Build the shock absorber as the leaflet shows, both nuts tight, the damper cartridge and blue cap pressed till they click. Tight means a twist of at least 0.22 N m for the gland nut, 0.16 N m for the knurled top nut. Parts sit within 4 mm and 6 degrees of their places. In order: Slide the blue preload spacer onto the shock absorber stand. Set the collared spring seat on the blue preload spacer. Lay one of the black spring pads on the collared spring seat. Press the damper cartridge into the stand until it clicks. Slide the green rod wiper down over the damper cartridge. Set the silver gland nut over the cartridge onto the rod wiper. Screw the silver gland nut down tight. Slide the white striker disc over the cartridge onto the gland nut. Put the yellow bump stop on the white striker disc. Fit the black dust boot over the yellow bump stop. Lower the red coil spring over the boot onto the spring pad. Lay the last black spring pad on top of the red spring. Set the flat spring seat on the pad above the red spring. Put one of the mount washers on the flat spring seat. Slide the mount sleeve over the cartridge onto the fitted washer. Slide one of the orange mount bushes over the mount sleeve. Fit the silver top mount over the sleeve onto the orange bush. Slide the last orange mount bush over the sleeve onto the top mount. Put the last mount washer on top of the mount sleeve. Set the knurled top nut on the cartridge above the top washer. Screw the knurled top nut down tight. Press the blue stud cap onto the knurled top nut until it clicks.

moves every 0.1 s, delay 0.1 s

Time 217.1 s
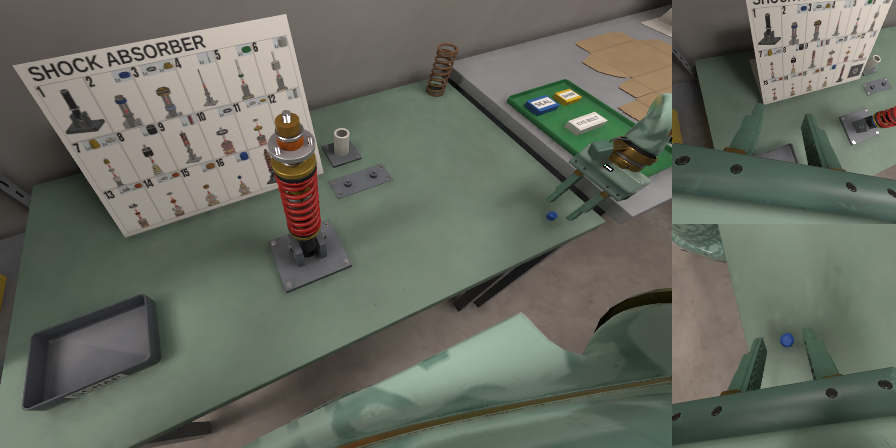C557 R621626344469594486458500591042e627539289 L394546295506572570600500492043e369531192

hold
hold
hold
R498507500
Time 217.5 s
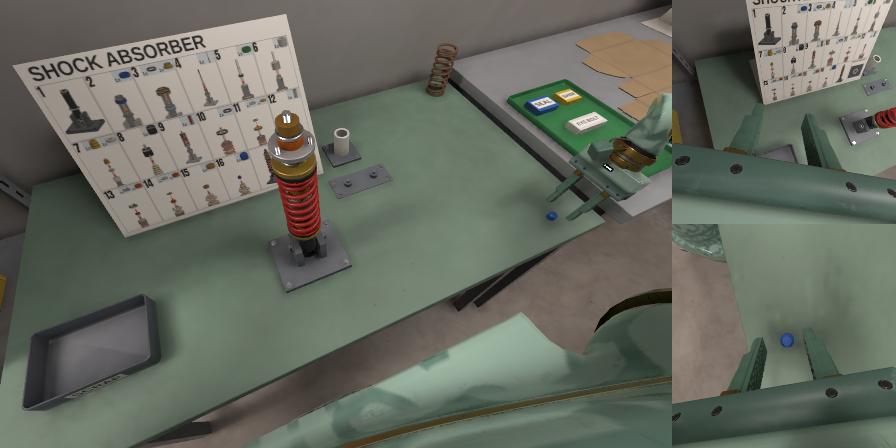C557 R620626344469594486458500591042e627539289 L394546295506572570600500492043e369531193

R497515499
R498517499
R499514500500500500460
R500508500500500500460
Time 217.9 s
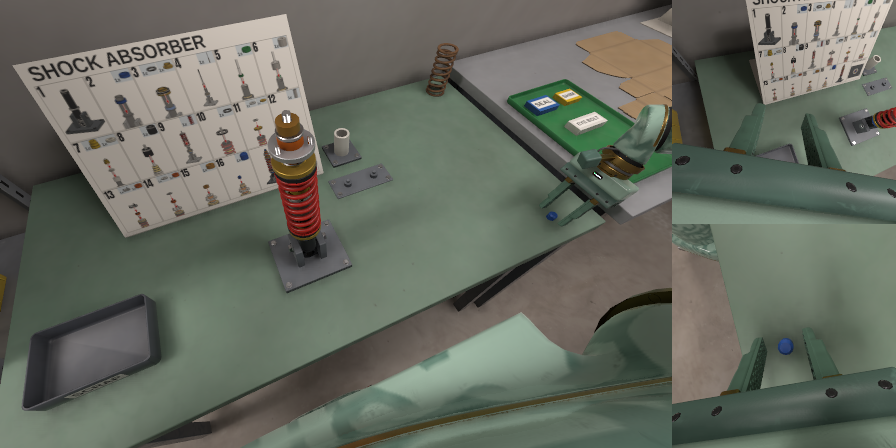C557 R619632344469594486458500591042e625540292 L394546295506572569600500492043e369531193

R500503500500500500460
R501500500
hold
R500499500500500500483
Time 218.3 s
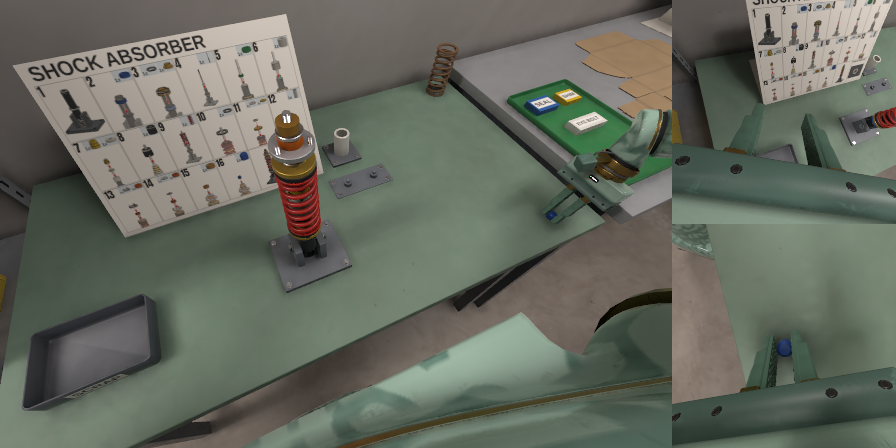C557 R620634344469594486458500591017e624540294 L394546295506572570600500492043e369531193

hold
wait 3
R497489499
R491477498500501500500
R477467495500503500500
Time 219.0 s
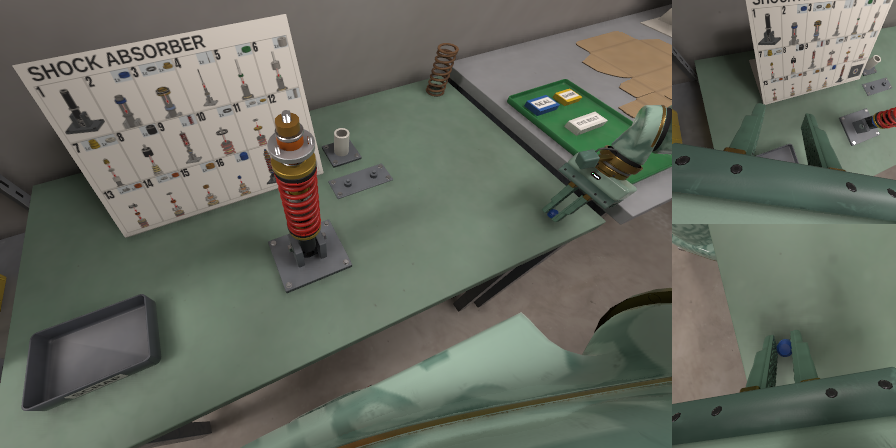C557 R618629343469594486459500591017e626539290 L394546295506572569600500492043e369531193

R463461492500503500500
R455459491500503500500
R451460491499504501500
R449461491499504501500
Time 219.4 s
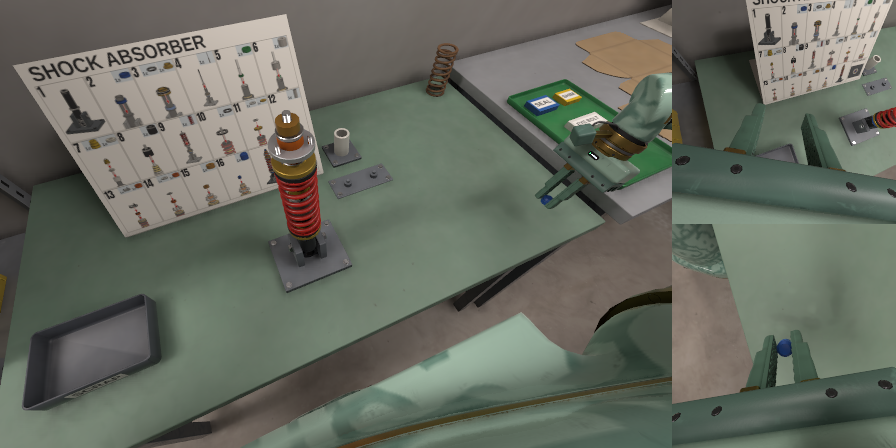C557 R602614341469594488464499593017e631538281 L394546295506572570600500492043e369531193

R449462490499504501500
R448463490499504501500
R448464490499503501500
R448464490499503500500
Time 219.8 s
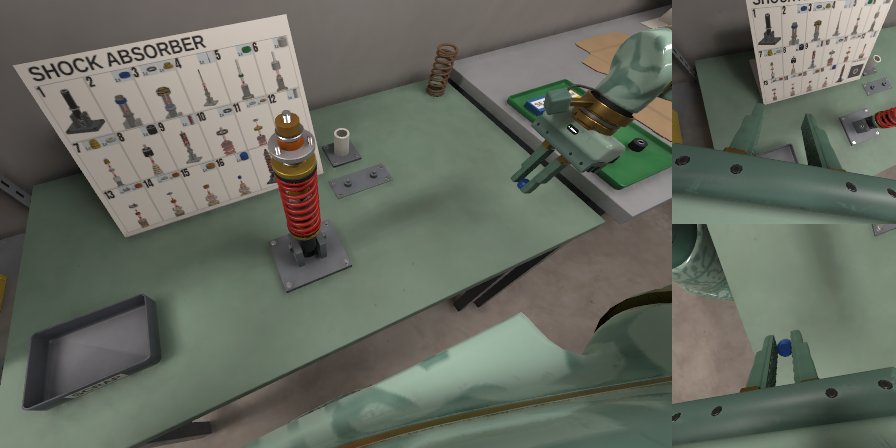C557 R580598337468594490470500595017e632537278 L394546295506572570600500492043e369531193

R448465490499504500500
R447465490499504501500
R448465490499503501500
R447465490500503501500
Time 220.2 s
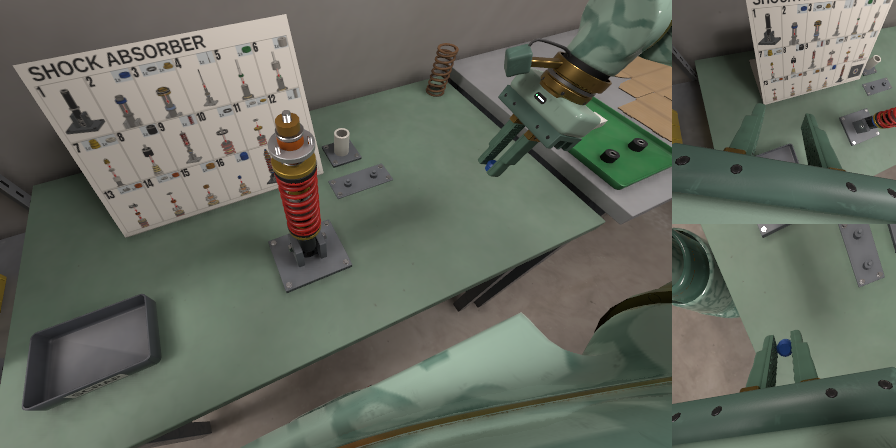C557 R557582333468594492475500597017e628535286 L394546295506572570600500492043e369531193

R447466490500504501500
R447467490500504501500e475483538
R447466490499504500500e469477539
R447467490499504500500
